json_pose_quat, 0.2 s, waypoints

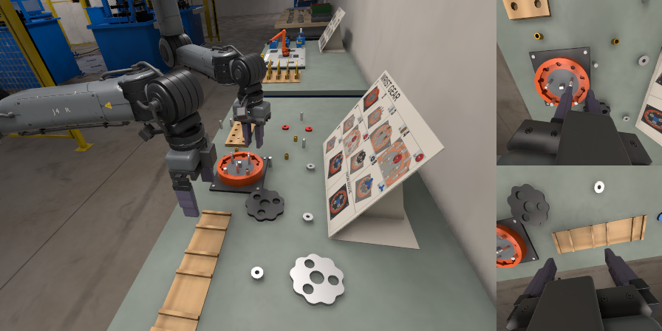R 270 -255 157, 0 0 -100, 0 -100 0, 94. L 337 18 117, 0 0 -100, 97 -26 0, 27. Base. Camera 465 -614 506, -19 78 -59, 98 18 -7
{"right": {"position": [0.270, -0.255, 0.157], "rotation": [0.000, 1.000, -0.001, -0.001], "gripper": 0.094}, "left": {"position": [0.337, 0.018, 0.117], "rotation": [0.002, 0.794, 0.608, -0.001], "gripper": 0.027}, "base": [0.000, 0.000, 0.000]}

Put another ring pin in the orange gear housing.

{"left": {"position": [0.370, 0.043, 0.101], "rotation": [0.002, 0.833, 0.553, -0.001]}}
